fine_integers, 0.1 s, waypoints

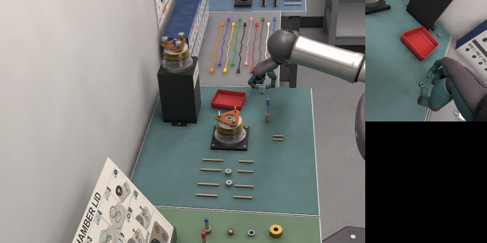R 490 -360 21, 0 0 -100, 99 15 0, 13, tips 18 27 106, 17 67 107, 7 44 74, -10 40 66, -22 39 59. Base. Camera 308 1378 1180, 23 -77 -60, -97 -23 -8
49003,-36016,2090,20419,23863,62,1332,1782,2698,10626,1729,6707,10721,666,4353,7363,-987,4011,6592,-2171,3889,5934,0,0,0

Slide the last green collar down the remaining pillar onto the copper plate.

49019,-35991,2097,20263,23919,36,1396,1776,2684,10588,1727,6708,10715,667,4360,7362,-988,4014,6606,-2157,3889,5937,-48,1,0
